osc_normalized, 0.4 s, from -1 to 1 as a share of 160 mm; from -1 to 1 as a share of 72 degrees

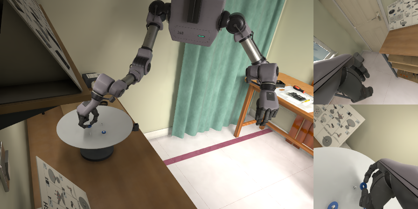R 664 -327 175, -1 0 -100, 87 -49 -1, 5, tips 15 31 109, 22 58 110, 5 43 67, -12 41 60, -27 39 54. L 462 420 308, 0 0 -100, -98 -20 0, 23, tips 15 -28 124, 22 -66 125, 5 -66 125, -11 -40 66, -27 -38 60. Base. Camera 1451 218 857, -83 -23 -50, -32 94 9

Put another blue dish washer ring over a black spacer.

[0.012, 0.009, -0.073, -0.002, -0.001, 0.002, 1.00, 0.000, 0.000, 0.000, 0.000, 0.000, 0.000, 0.000, 0.000, 0.000, 0.000, 0.000, 0.000, 0.000, 0.000, 0.000, 0.000, 0.000, 0.000, 0.000, 0.000, 0.000, 0.52, 0.000, 0.000, 0.000, 0.000, 0.000, 0.000, 0.000, 0.000, 0.000, 0.000, 0.000, 0.000, 0.000, 0.000, 0.000, 0.000, 0.000, 0.000]
